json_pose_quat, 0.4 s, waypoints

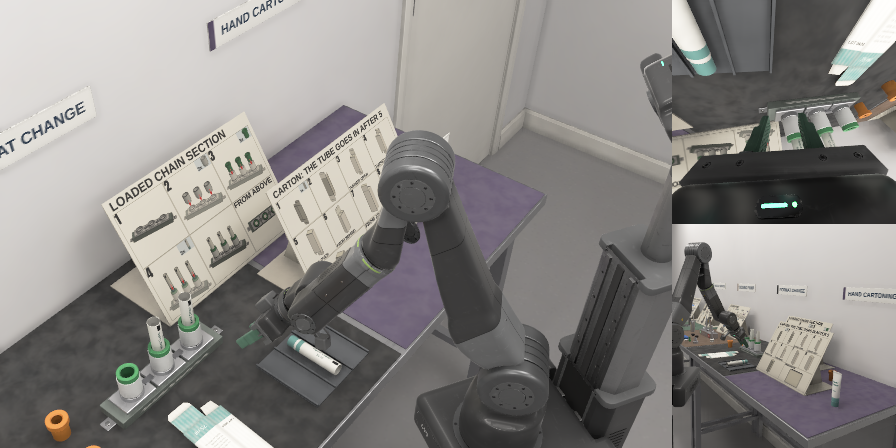R 436 -330 99, 53 -37 -76, 72 68 17, 40. Base. Camera 669 663 1307, -28 -69 -67, -93 37 2
{"arm": {"position": [0.436, -0.330, 0.099], "rotation": [0.339, 0.399, 0.850, -0.058], "gripper": 0.040}, "base": [0.000, 0.000, 0.000]}

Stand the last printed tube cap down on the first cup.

{"arm": {"position": [0.345, -0.293, 0.101], "rotation": [0.126, 0.462, 0.878, -0.021]}}
